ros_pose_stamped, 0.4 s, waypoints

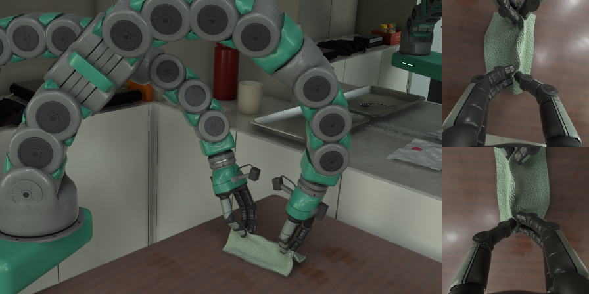R 282 -671 811, 5 27 -96, 98 -21 -1, 0, tips 0 -5 146, 12 8 148, -12 11 145. L 307 -563 810, -10 -41 -90, -98 20 2, 0, tips 0 5 146, 12 -7 147, -12 -10 146. Camera -721 -924 1387, 87 36 -33, 40 -92 5
right_pose: {position: {x: 0.2816, y: -0.6708, z: 0.8108}, orientation: {x: -0.770, y: -0.623, z: -0.103, w: 0.090}}
right_gripper: {position: 0.0000}
right_thumb: {thumb_x: 0.0000, thumb_y: -0.0054, thumb_z: 0.1461}
right_index: {index_x: 0.0115, index_y: 0.0083, index_z: 0.1477}
right_middle: {middle_x: -0.0115, middle_y: 0.0115, middle_z: 0.1449}
left_pose: {position: {x: 0.3067, y: -0.5634, z: 0.8104}, orientation: {x: 0.620, y: -0.754, z: 0.132, w: 0.174}}
left_gripper: {position: 0.0000}
left_thumb: {thumb_x: 0.0000, thumb_y: 0.0050, thumb_z: 0.1459}
left_index: {index_x: 0.0115, index_y: -0.0074, index_z: 0.1473}
left_middle: {middle_x: -0.0115, middle_y: -0.0104, middle_z: 0.1460}

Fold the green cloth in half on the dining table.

right_pose: {position: {x: 0.2454, y: -0.6553, z: 0.8425}, orientation: {x: -0.772, y: -0.616, z: -0.062, w: 0.144}}
right_thumb: {thumb_x: 0.0000, thumb_y: 0.0195, thumb_z: 0.1309}
right_index: {index_x: 0.0115, index_y: -0.0137, index_z: 0.1363}
right_middle: {middle_x: -0.0115, middle_y: -0.0020, middle_z: 0.1388}
left_pose: {position: {x: 0.2710, y: -0.5483, z: 0.8424}, orientation: {x: 0.628, y: -0.744, z: 0.082, w: 0.211}}
left_thumb: {thumb_x: 0.0000, thumb_y: -0.0193, thumb_z: 0.1310}
left_index: {index_x: 0.0115, index_y: 0.0131, index_z: 0.1365}
left_middle: {middle_x: -0.0115, middle_y: 0.0070, middle_z: 0.1378}
